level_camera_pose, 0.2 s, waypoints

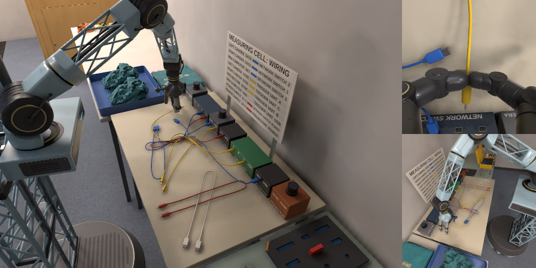R -134 856 1313, 0 100 1, -31 -1 95, 0, tips 0 -13 158, 30 95 176, 0 8 160, -30 95 176. Base. Camera 909, 1 62 79, 100 -1 0
R466714578500600501469499595000t500500500i500500500m500500500r500500500 B500500500

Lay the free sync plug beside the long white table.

R446713581497600502424496564001t500507496m500488493
